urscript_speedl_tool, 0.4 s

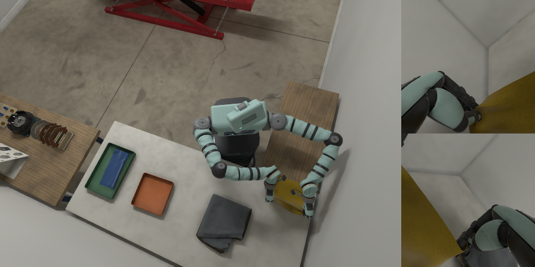R 257 1424 118, -2 99 -13, -15 -13 -98, 0, tips 12 52 97, 16 31 100, 4 32 102. L 464 1459 25, 3 95 -30, -9 30 95, 0, tips 13 -26 103, 17 -35 103, 4 -35 103. Base. Camera 1580, -9 93 36, 99 10 0

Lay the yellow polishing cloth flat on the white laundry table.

speedl(in_tool([-0.022, 0.068, 0.086, 0.00, -0.02, 0.14]), a=5) # right
rq_move(255) # right
set_thumb([0.000, 0.000, 0.000]) # right
set_index([0.000, 0.000, 0.000]) # right
set_middle([0.000, 0.000, 0.000]) # right
speedl(in_tool([0.039, -0.052, 0.097, -0.04, 0.00, 0.03]), a=5) # left
rq_move(255) # left
set_thumb([0.000, 0.000, 0.000]) # left
set_index([0.000, 0.000, 0.000]) # left
set_middle([0.000, 0.000, 0.000]) # left
set_base([0.000, 0.000, 0.000])
